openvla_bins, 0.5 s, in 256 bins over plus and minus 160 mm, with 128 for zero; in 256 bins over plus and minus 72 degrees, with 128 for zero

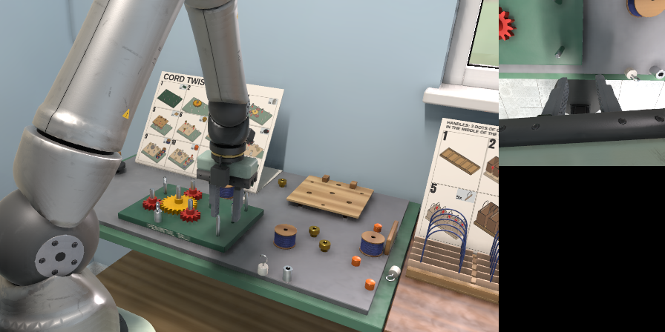R -48 95 899, -5 92 38, 93 18 -31, 36. Base. Camera 539, 5 -93 -38

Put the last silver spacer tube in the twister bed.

207 154 86 129 122 126 84 128 128 128
